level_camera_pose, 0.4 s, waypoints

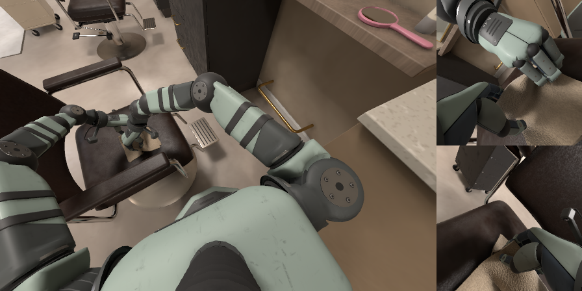R -344 579 270, 0 100 0, -86 0 -51, 4, tips 13 35 103, 17 51 105, 3 51 106, -10 48 103. L -399 580 350, 1 100 2, -86 2 -52, 43, tips 13 -13 104, 18 -67 105, 3 -68 105, -11 -66 102. Camera 632, 0 90 43, 100 0 0
R414645317500600500414500449004t500500500i500500500m500500500r500500500 L400645338501600502414502448043t500500500i500500500m500500500r500500500

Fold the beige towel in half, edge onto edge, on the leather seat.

R414645317499600500413499450000t501513494i500489496m501492497r500498499 L401645338501600502414502448031t500493500i500508500m500507500r500507500
